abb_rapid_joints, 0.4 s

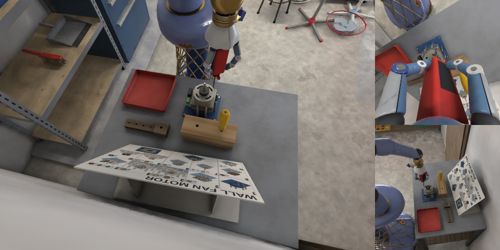R joints -19 15 13 121 -5 43 1, 387 190 215, 2 0 -100, 82 57 2, 39, tips 0 -23 145, 19 17 145, -32 11 145. Torso joints 594. Base. Camera 830 219 688, -41 -14 -90, -23 97 -5
MoveAbsJ [-19.3,14.7,12.6,121.0,-5.5,43.5,0.9], vmax, fine, tool0;
g_MoveTo 38.7;
Set_thumb [0.0,-23.1,144.9];
Set_index [19.1,17.0,144.5];
Set_middle [-31.6,10.6,145.3];
Set_torso [594.0];
Set_base [0.0,0.0,0.0];

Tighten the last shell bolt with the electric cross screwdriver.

MoveAbsJ [-19.0,12.7,12.9,119.9,-4.7,46.5,0.2], vmax, fine, tool0;
g_MoveTo 24.1;
Set_thumb [-1.0,-4.8,136.6];
Set_index [-12.8,1.9,122.6];
Set_middle [14.5,-3.2,117.3];
